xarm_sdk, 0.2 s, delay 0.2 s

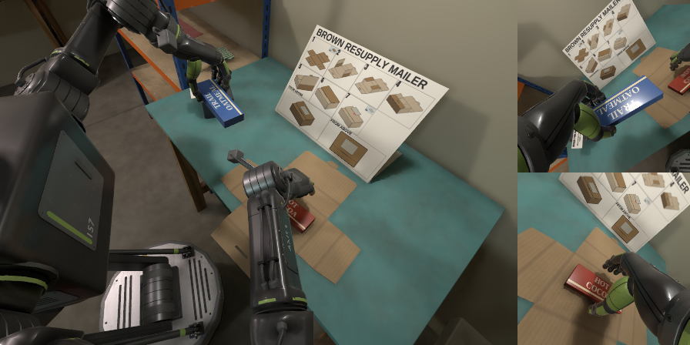R 495 -4 49, 1 0 -100, 86 50 1, 83, tips 15 -2 124, 21 96 125, 4 96 125, -13 96 122, -28 98 106. L 367 234 230, 5 -5 -100, -96 -26 -3, 47, tips 15 -11 124, 21 -74 126, 4 -73 126, -13 -73 122, -28 -71 109. Base. Camera 327 -287 591, 18 57 -80, 96 -27 3
right.set_servo_cartesian([495.5, -3.6, 48.6, 179.6, 0.5, 120.2])
right.set_gripper_position(735)
right.move_thumb(14.7, -2.1, 124.5)
right.move_index(20.9, 95.7, 125.5)
right.move_middle(3.9, 96.1, 125.5)
right.move_ring(-12.7, 96.3, 121.6)
right.move_little(-28.2, 97.5, 105.9)
left.set_servo_cartesian([367.1, 233.6, 229.6, -178.0, -3.3, -74.9])
left.set_gripper_position(414)
left.move_thumb(14.9, -11.5, 124.2)
left.move_index(21.2, -73.6, 125.6)
left.move_middle(3.9, -73.0, 125.6)
left.move_ring(-12.9, -72.6, 121.9)
left.move_little(-27.6, -71.1, 109.1)
base.move(0.0, 0.0, 0.0)

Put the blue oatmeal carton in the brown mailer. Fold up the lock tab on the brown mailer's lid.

right.set_servo_cartesian([519.4, -62.8, 91.1, 177.5, -0.2, 127.8])
right.set_gripper_position(738)
right.move_thumb(14.8, -2.8, 124.7)
right.move_index(20.9, 96.1, 125.7)
right.move_middle(4.0, 96.3, 125.0)
right.move_ring(-12.7, 96.5, 121.6)
right.move_little(-28.2, 97.5, 106.3)
left.set_servo_cartesian([367.7, 232.6, 229.6, -178.0, -3.4, -75.0])
left.set_gripper_position(283)
left.move_thumb(13.9, -31.5, 121.2)
left.move_index(20.2, -63.6, 123.6)
left.move_middle(4.1, -66.3, 123.8)
left.move_ring(-12.0, -69.6, 121.9)
left.move_little(-26.1, -69.4, 108.9)
base.move(0.0, 0.1, 0.0)
